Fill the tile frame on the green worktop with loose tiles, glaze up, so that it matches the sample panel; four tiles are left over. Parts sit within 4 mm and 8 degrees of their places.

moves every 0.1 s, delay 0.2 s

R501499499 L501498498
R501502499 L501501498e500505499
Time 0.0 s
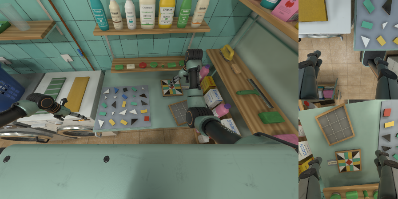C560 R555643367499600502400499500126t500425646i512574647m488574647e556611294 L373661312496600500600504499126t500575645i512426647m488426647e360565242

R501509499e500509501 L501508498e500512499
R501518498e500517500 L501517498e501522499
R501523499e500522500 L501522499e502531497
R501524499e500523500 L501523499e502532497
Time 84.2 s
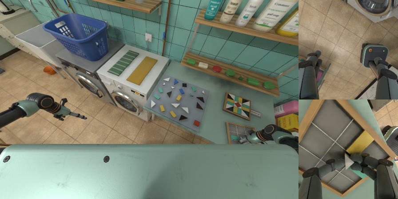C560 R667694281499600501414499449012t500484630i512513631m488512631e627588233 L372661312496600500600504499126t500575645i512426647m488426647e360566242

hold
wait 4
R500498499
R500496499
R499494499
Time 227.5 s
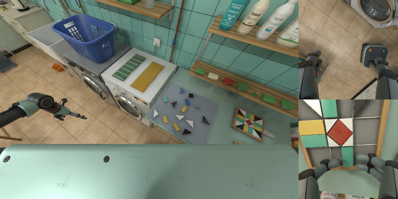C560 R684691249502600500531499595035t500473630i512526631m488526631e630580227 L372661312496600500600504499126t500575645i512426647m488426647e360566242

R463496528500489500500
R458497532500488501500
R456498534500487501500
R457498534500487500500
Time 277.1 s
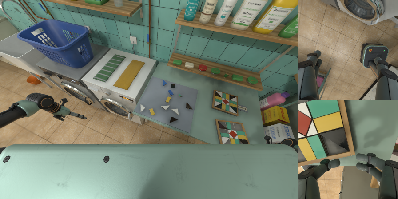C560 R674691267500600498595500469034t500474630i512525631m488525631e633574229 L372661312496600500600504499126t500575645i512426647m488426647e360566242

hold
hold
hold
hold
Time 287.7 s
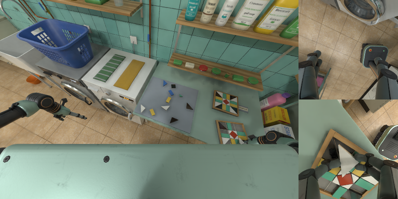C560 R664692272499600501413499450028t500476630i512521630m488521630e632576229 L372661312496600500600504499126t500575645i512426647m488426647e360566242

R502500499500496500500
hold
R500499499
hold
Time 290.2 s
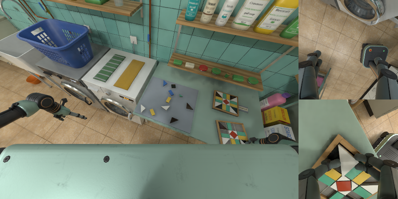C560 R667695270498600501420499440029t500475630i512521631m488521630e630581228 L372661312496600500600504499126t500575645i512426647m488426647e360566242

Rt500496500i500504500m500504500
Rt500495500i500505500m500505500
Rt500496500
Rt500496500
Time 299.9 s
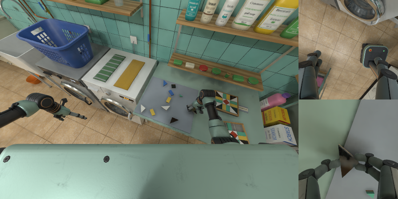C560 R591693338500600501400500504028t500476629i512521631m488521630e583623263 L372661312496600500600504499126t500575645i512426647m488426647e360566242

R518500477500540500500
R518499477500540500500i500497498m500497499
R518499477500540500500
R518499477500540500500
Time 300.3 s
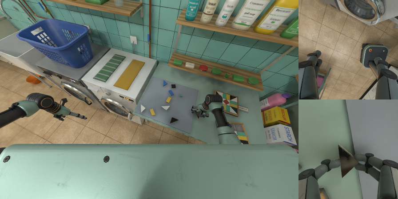C560 R597693329500600502418499557028t500476629i512521631m488521630e591622254 L372661312496600500600504499126t500575645i512426647m488426647e360566242

R518500478500539500500
R518500476500540500500
R518500476500540500500
R517499476500540500500
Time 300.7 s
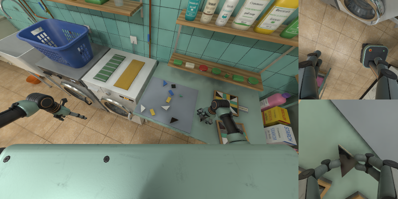C560 R603693321501600501461500592028t500476629i512521630m488521630e599619245 L372661312496600500600504499126t500575645i512426647m488426647e360566242

R517499477500540500500
R518500476500541500500
R517500476500540500500
R517499477500539500500
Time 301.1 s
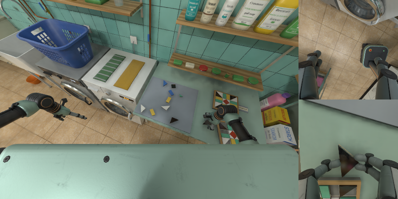C560 R610693313502600500517500599028t500476629i512521630m488521630e607613237 L372661312496600500600504499126t500575645i512426647m488426647e360566242

R517499476500540500500
R518499477501541500500
R517499477501541500500
R517499477500539501500
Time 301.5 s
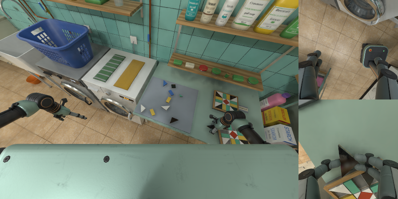C560 R618693305502600499567500575028t500476629i512521630m488521630e615604231 L372661312496600500600504499126t500575645i512426647m488426647e360566242

R518499477500540501500
R518499477500540500500
R517498476500540500500
R517499476500541500500
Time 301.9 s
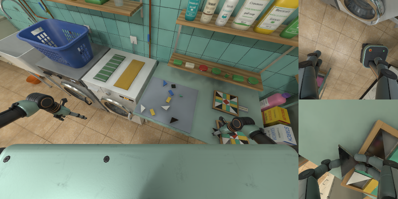C560 R626693297501600499596500528028t500476629i512521630m488521630e623594227 L372661312496600500600504499126t500575645i512426647m488426647e360566242

R518499476500540500500
R518500477500540500500
R518499478500539500500
R516500479500537500500
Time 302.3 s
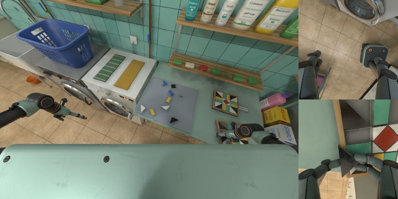C560 R634693287500600498596500472028t500476629i512521630m488521630e629583226 L372661312496600500600504499126t500575645i512426647m488426647e360566242

R515500480500533500500
R511500484500525500500
R507500490500516500500
R503500495499509500500
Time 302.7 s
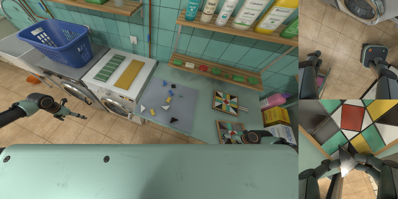C560 R642693278499600499571500429028t500476629i512521630m488521630e633573227 L372661312496600500600504499126t500575645i512426647m488426647e360566242

R502500498
R501499499500502500500
R500499499
hold
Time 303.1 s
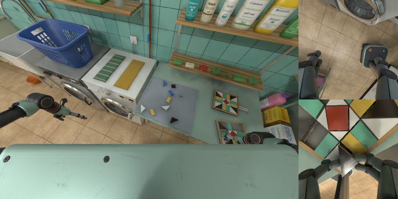C560 R644693277499600498562499422028t500476629i512521630m488521630e633572228 L372661312496600500600504499126t500575645i512426647m488426647e360566242

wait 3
R499500499
hold
R499499500
hold
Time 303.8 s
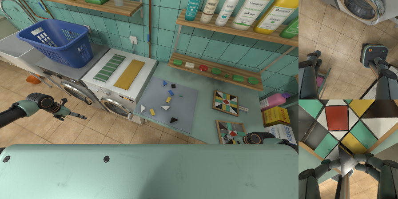C560 R643693277499600498562499421028t500476629i512521630m488521630e633572228 L372661312496600500600504499126t500575645i512426647m488426647e360566242

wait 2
R500501499t500502500m500498499
R501503499
R501504499i500498499
R500503499
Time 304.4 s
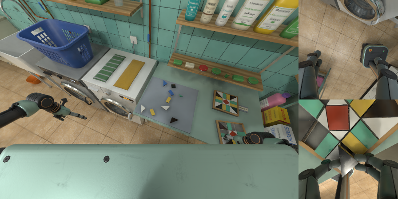C560 R643693277499600498562499421028t500476629i512521630m488521630e633572227 L372661312496600500600504499126t500575645i512426647m488426647e360566242

R500501499500501500500t500502499
R500500499500502500500
hold
hold
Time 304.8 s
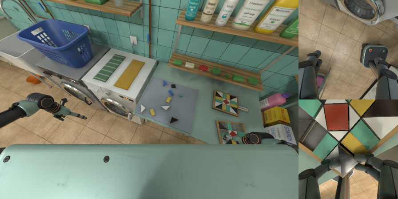C560 R643695277499600498561499421029t500475630i512521630m488521630e632575226 L372661312496600500600504499126t500575645i512426647m488426647e360566242

hold
R500499499500499500500
hold
R499499499500501500500
hold
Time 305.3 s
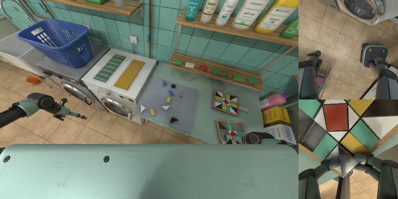C560 R643695277499600498561499421029t500475630i512521630m488521630e632575226 L372661312496600500600504499126t500575645i512426647m488426647e360566242

R500499499
hold
hold
Rt500501500i500499500m500499500
Rt500501500i500499500m500499500
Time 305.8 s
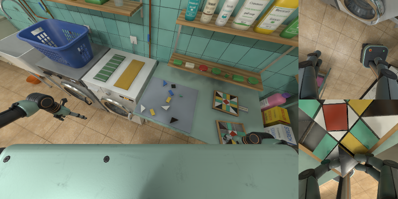C560 R643695277499600498560499420029t500475630i512521630m488521630e632575226 L372661312496600500600504499126t500575645i512426647m488426647e360566242

Rt500498500i500502500m500502500
Rt500497500i500503500m500503500
Rt500495500i500505500m500505500
Ri500505500m500505500
Rt500498500
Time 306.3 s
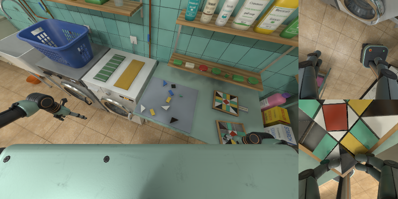C560 R643695277499600498560499420033t500473630i512523631m488523631e632575226 L372661312496600500600504499126t500575645i512426647m488426647e360566242

Rt500500499
hold
Rt500501500
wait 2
R500499499
R500497499
R500495499
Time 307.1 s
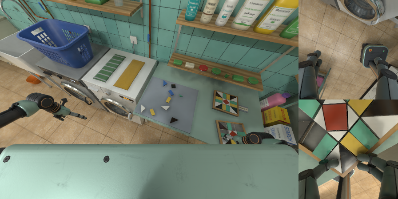C560 R643695277499600498560499420039t500471630i512527631m488527631e632575226 L372661312496600500600504499126t500575645i512426647m488426647e360566242

R500493499
R500491500
R500490499
R500491499
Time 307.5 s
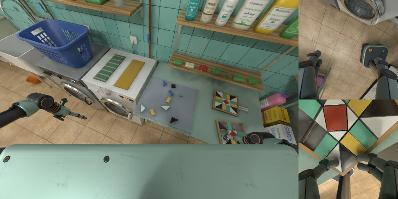C560 R643693276499600498560499420039t500471630i512527631m488527631e633572228 L372661312496600500600504499126t500575645i512426647m488426647e360566242

R500492499
R500494500
hold
hold
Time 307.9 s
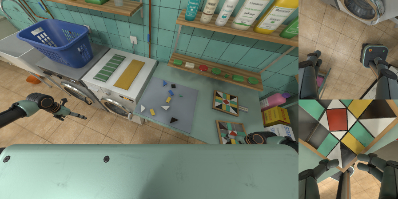C560 R644690276499600498560499420039t500471630i512527631m488527631e637563236 L372661312496600500600504499126t500575645i512426647m488426647e360566242

hold
R495499503t500501500
R489499508500499500500t500502499i500498499m500498499
R480499517500497500500t500501500i500499500m500499500
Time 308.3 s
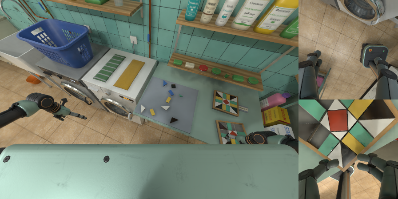C560 R643689276499600498560499420039t500471630i512527631m488527631e637561238 L372661312496600500600504499126t500575645i512426647m488426647e360566242

R472499526500496499500t500502500i500499500m500499500
R464498533501496500500t500501500
R459498538501496500500
R457498538500495500500
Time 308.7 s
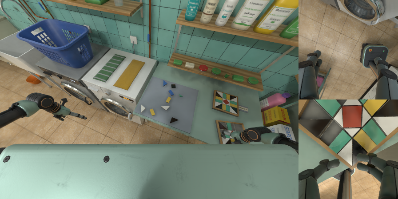C560 R636689283499600498563499422036t500473629i512526630m488526630e634570231 L372661312496600500600504499126t500575645i512426647m488426647e360566242

R456498538500495500500
R458499537500495499500
R458500538500495500500
R458500537500495500500
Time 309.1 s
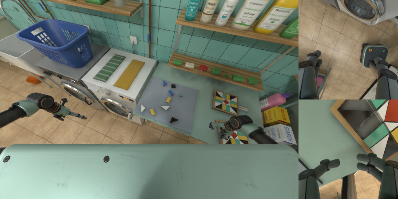C560 R619688299499600498567499426035t500473629i512526630m488526630e622594227 L372661312496600500600504499126t500575645i512426647m488426647e360566242

R458500537500495500500
R459500536501495500500
R459501536501495500500
R461502535500496499500
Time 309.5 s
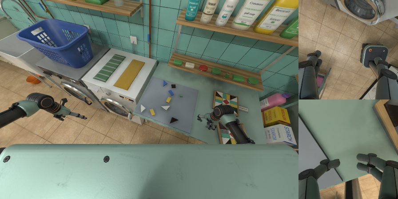C560 R602689314499600498572499431035t500473629i512526630m488526630e603615235 L372661312496600500600504499126t500575645i512426647m488426647e360566242

R460502536500496500500
R460500537500495500500
R460499537500495500500
R460498538501495500500
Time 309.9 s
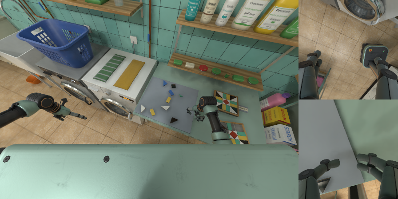C560 R585689330499600498577499436035t500473629i512526630m488526630e583626249 L372661312496600500600504499126t500575645i512426647m488426647e360566242

R461499538501495500500
R461500539501495500500
R461502539500495500500
R460503538500495500500
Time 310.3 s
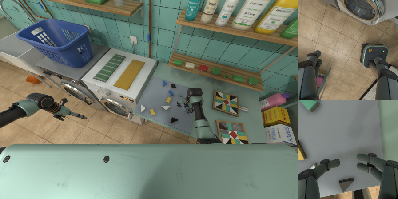C560 R568689345499600498581499442035t500473629i512526630m488526630e566627264 L373661312496600500600504499126t500575645i512426647m488426647e360566242

R459503538501495500500
R465505532501496500500
R473506525501497500500
R485506515
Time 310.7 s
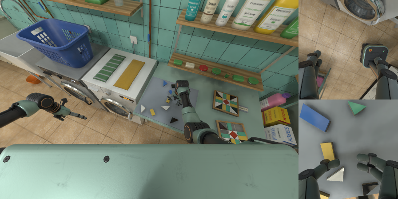C560 R551691362500600498585499448035t500473629i512526630m488526630e553620281 L373661312496600500600504499126t500575645i512426647m488426647e360566242

R493504506
R500503499
R501500498
hold
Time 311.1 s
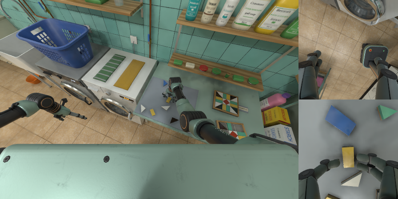C560 R543693369500600498587499450035t500473629i512526630m488526630e549613290 L373661312496600500600504499126t500575645i512426647m488426647e361565242

hold
hold
hold
R502499499
hold
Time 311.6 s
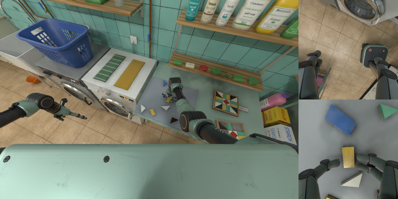C560 R543694369500600498587499450035t500473629i512526630m488526630e549614290 L373661312496600500600504499126t500575645i512426647m488426647e361565242

R502499499
hold
hold
hold
R501501499
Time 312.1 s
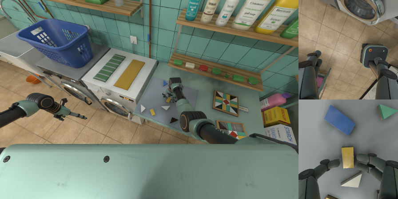C560 R544694369500600498587499450035t500473629i512526630m488526630e549614290 L373661312496600500600504499126t500575645i512426647m488426647e360565242

R501502498500499500500
R501505498
R501507498
R501508499
R500507500
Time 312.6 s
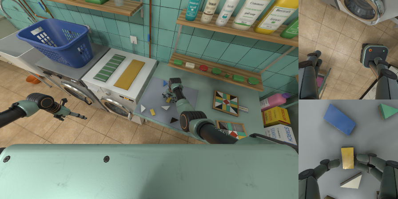C560 R544695369500600498587499451035t500473629i512526630m488526630e549613291 L373661312496600500600504499126t500575645i512426647m488426647e360565242

R500505499
R501504499
hold
hold
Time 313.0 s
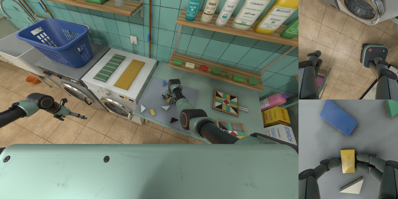C560 R543698369500600498587499451035t500473629i512526630m488526630e549612292 L373661312496600500600504499126t500575645i512426647m488426647e360565242

Rt500499500
hold
Rt500503500i500496500m500496500
Rt500505500i500495500
Rm500495500
Ri500495500m500495500
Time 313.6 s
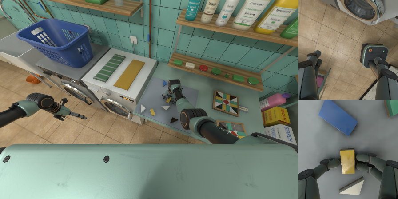C560 R544699369500600498587499451035t500473629i512525630m488525630e550612293 L373661312496600500600504499126t500575645i512426647m488426647e361565242

Rt500502500i500496500
R501500498t500497500i500501500m500496500
Rt500499500i500500499m500500499
Rt500501499i500499499m500499499
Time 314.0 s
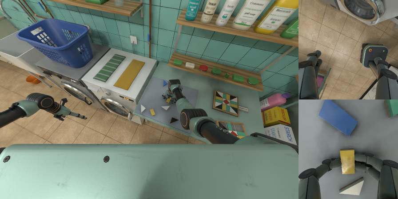C560 R544699369500600498587499451026t500477629i512520630m488520630e550612293 L373661312496600500600504499126t500575645i512426647m488426647e361565242

Rt500503499
Rt500504499i500497500m500498500
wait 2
R500498499i500497500
R500497499m500498500
R501494499
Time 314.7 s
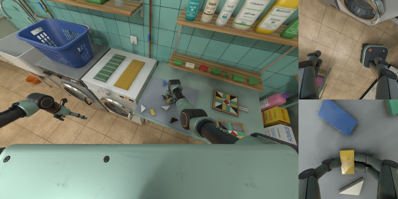C560 R544699369500600498587499451025t500477629i512519630m488520630e550612293 L373661312496600500600504499126t500575645i512426647m488426647e360565242

R501491499
R501489499
R501488499500499500500t500504499i500496498m500497499
R505490497500498500500
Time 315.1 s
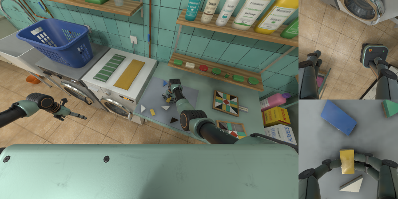C560 R543697369500600498587499451025t500477629i512519631m488520631e549613291 L373661312496600500600504499126t500575645i512426647m488426647e360565242

R509493493500496500500
R518496487500491500500
R526497482500486500500
R533498476500482500500
